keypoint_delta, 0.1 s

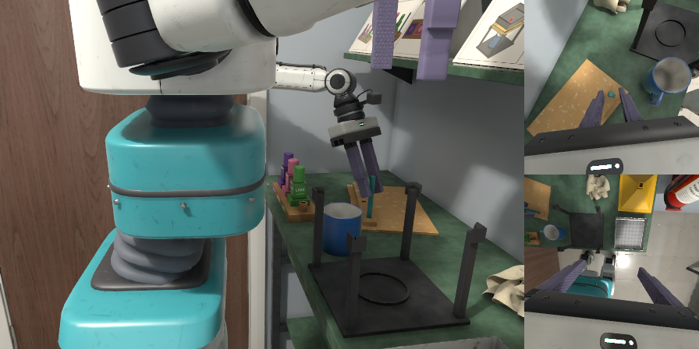R 150 27 458, 0 100 0, 6 0 -100, 128. L 254 339 905, 27 91 -32, -76 0 -65, 36. Base. Camera 427, 0 32 95, 100 -1 0

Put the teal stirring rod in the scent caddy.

R500500500 L502501498500499499500499499
